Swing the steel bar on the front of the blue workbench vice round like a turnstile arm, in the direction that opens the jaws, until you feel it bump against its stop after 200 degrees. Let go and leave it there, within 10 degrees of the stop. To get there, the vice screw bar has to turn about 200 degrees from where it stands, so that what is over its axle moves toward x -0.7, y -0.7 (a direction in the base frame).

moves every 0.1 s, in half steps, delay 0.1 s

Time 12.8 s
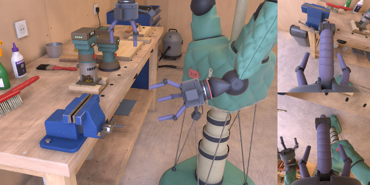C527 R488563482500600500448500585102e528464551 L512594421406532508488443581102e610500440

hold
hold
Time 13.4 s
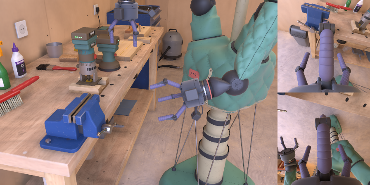C527 R488563482500600500448500585102e528464551 L512594421406532508488443581102e610500440

done
